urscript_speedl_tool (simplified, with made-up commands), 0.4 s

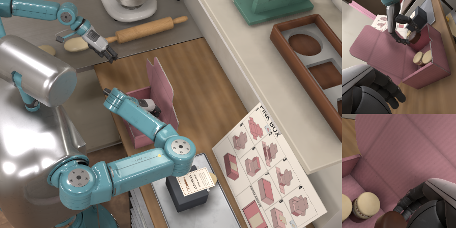R -23 1337 870, 0 100 0, 88 0 48, 43, tips 15 18 124, 21 75 125, 4 77 125. L -179 1292 1119, 28 95 11, -80 17 57, 36, tips 15 -21 124, 21 -72 125, 4 -72 125. Base. Camera 2353, 5 83 56, 100 -6 0

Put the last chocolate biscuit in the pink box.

right: speedl(in_tool([-0.005, 0.000, 0.042, 0.00, 0.00, 0.00]), a=5)
right: rq_move(179)
right: set_thumb([0.000, 0.000, 0.000])
right: set_index([0.000, 0.000, 0.000])
right: set_middle([0.000, 0.000, 0.000])
left: speedl(in_tool([0.000, 0.000, 0.000, 0.00, 0.00, 0.00]), a=5)
left: rq_move(158)
left: set_thumb([0.000, 0.000, 0.000])
left: set_index([0.000, 0.000, 0.000])
left: set_middle([0.000, 0.000, 0.000])
set_base([0.000, 0.000, 0.000])
